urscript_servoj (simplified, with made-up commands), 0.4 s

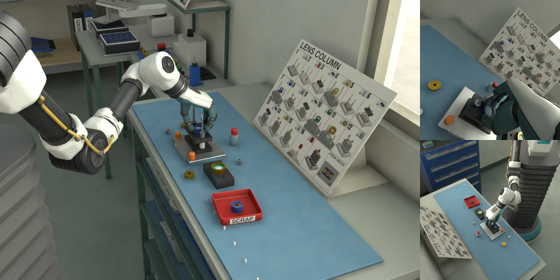R joints 27 1 78 -29 -79 49, 566 -318 956, 2 -2 -100, 64 -77 3, 21, tips 14 29 124, 21 63 126, 4 66 125, -13 59 122, -28 60 109. Torso joints 459. Base. Camera -526 -709 1593, 82 27 -51, 31 -95 1
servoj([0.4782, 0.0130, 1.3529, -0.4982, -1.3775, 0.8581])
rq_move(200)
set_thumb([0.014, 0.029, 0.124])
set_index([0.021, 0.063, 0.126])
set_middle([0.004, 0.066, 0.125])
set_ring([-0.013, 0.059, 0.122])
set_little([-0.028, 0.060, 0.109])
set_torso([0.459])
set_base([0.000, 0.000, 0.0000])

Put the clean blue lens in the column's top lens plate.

servoj([0.4804, 0.0112, 1.3627, -0.4990, -1.3882, 0.8527])
rq_move(240)
set_thumb([0.016, 0.038, 0.122])
set_index([0.021, 0.057, 0.124])
set_middle([0.004, 0.062, 0.123])
set_ring([-0.013, 0.058, 0.122])
set_base([0.000, 0.000, -0.0004])
